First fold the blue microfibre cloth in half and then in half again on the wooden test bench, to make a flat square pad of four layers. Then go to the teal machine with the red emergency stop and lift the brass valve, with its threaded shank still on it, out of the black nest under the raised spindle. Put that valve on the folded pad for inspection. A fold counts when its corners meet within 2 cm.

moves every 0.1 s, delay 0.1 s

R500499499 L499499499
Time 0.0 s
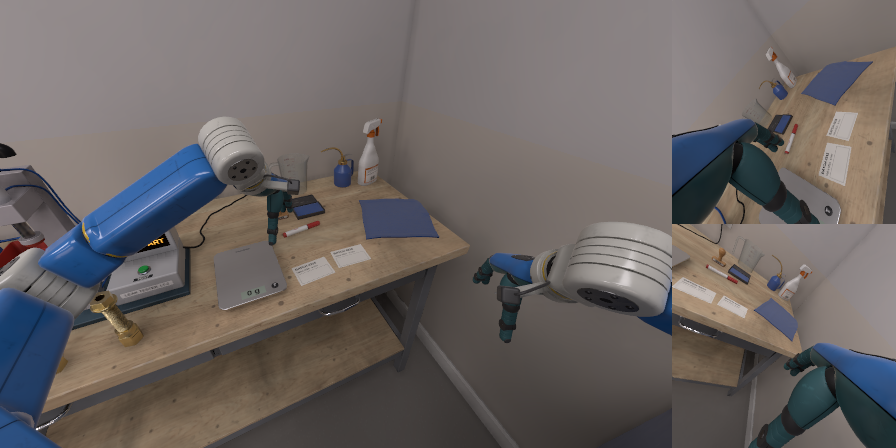C536 R566592322500600500511500599096t515488623i521606624m504606625e631561250 L468579365500600500489500401096t515512623i521394624m504394625e397567307 E506536

E489502
E464508
R499498499 E434516
E414521
E414520
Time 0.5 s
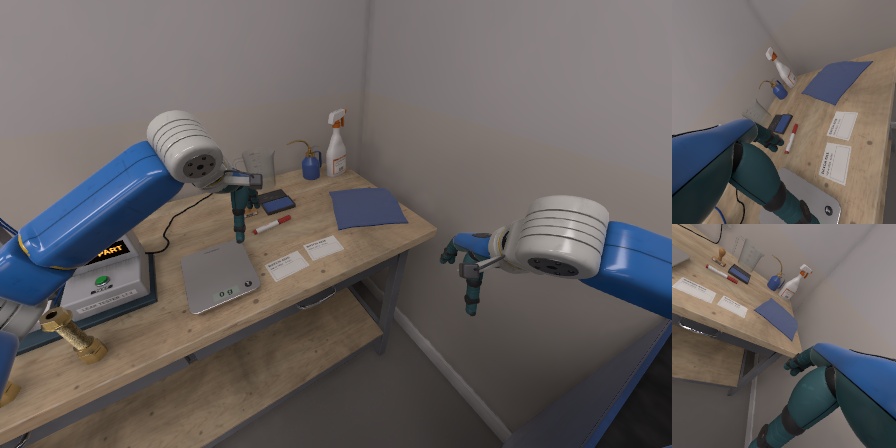C538 R549591333500600500494500600096t515488623i521606624m504606625e625560273 L445578359500600500506500400096t515512623i521394624m504394625e385566289 E496538

E437515
hold
hold
hold
hold
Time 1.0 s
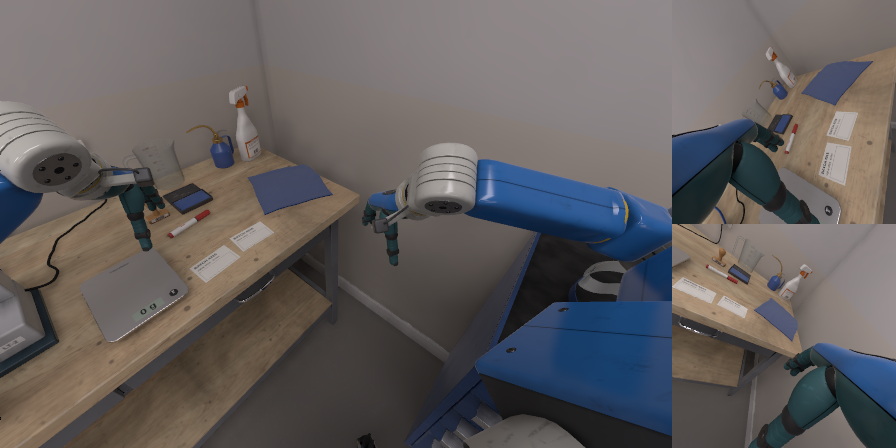C542 R520590343500600500468500595096t515488623i521606624m504606625e609558306 L412577341500600500532500405096t515512623i521394624m504394625e373565258 E481542

hold
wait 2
B504499502
B514498506
B526497510
L499501504 B537495515
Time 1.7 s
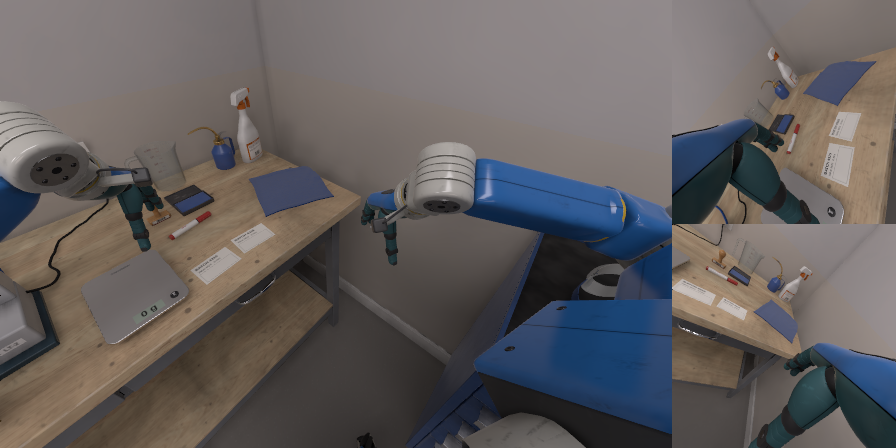C542 R519589344500600501467500595096t515488623i521606624m504606625e609559306 L412576341500600500533500405096t515512623i521394624m504394625e373565259 E481542

B547494519
B555493522
B561492525
B564492526
B564492526
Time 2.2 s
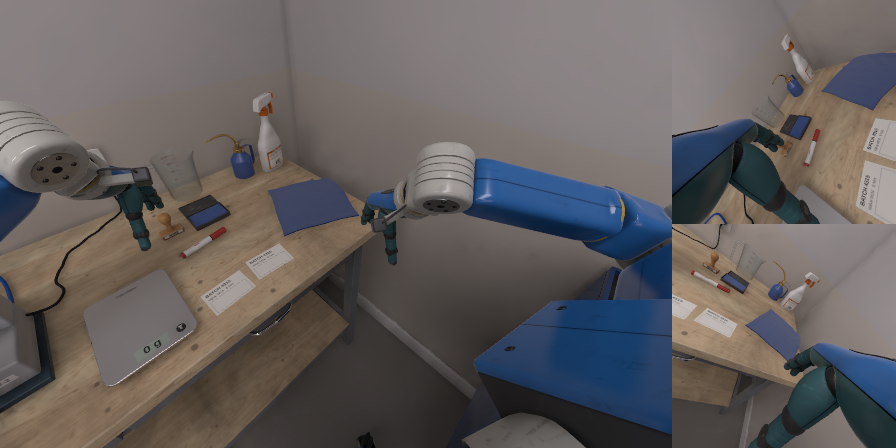C542 R519590344500600500467500595096t515488623i521606624m504606625e610559302 L412577341500600500533500405096t515512623i521394624m504394625e374565256 E481542

B560493524
B556493523
B548494520
B540495516
B528496511
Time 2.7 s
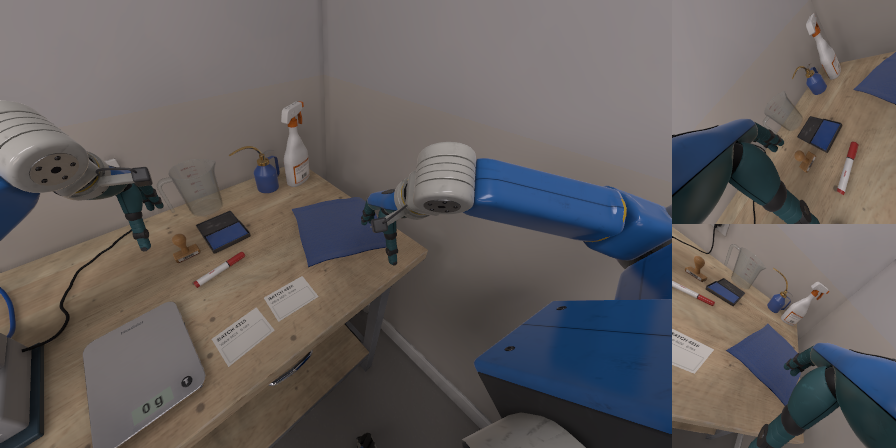C542 R519590343500600500467501595096t515488623i521606624m504606625e610558302 L412577340500600499533499405096t515512623i521394624m504394625e374564255 E481542

B515498506
hold
hold
hold
hold
